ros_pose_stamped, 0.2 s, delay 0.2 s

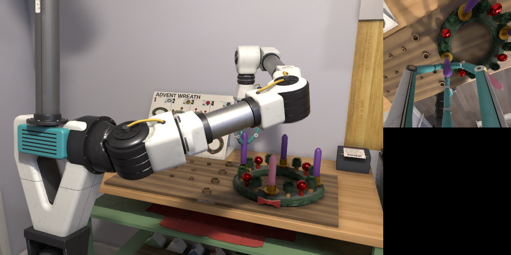R 589 -328 1020, 0 -1 -100, -81 -59 0, 16, tips 0 -14 198, 13 7 199, -13 7 199. Base. Camera -542 -605 1371, 89 38 -25, 39 -92 -1
pose: {position: {x: 0.5887, y: -0.3276, z: 1.0198}, orientation: {x: 0.892, y: -0.452, z: 0.001, w: 0.003}}
gripper: {position: 0.0162}
thumb: {thumb_x: 0.0000, thumb_y: -0.0143, thumb_z: 0.1983}
index: {index_x: 0.0128, index_y: 0.0072, index_z: 0.1991}
middle: {middle_x: -0.0125, middle_y: 0.0075, middle_z: 0.1990}
base: {forward: 0.0000, left: 0.0000, turn_left: 0.000}

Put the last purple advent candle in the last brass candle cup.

pose: {position: {x: 0.5889, y: -0.3265, z: 1.0116}, orientation: {x: 0.892, y: -0.452, z: 0.001, w: 0.002}}
gripper: {position: 0.0017}
thumb: {thumb_x: 0.0000, thumb_y: -0.0008, thumb_z: 0.1935}
index: {index_x: -0.0072, index_y: -0.0040, index_z: 0.1908}
middle: {middle_x: 0.0083, middle_y: -0.0038, middle_z: 0.1901}
base: {forward: 0.0000, left: 0.0001, turn_left: 0.000}
